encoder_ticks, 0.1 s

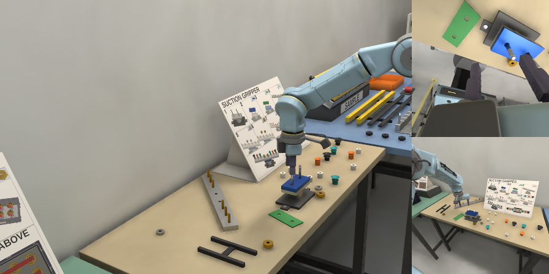R joints -11 34 3 89 -20 66 -40, 597 122 135, 0 0 -100, 59 -81 0, 53. Torso joints 498. Base. Camera 28 1300 715, 56 -76 -34, -81 -58 -5
1926,2435,2084,3065,1819,2801,1594,53,498,0,0,2048

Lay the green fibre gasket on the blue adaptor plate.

1864,2440,2032,3038,1844,2829,1794,53,498,0,0,2048
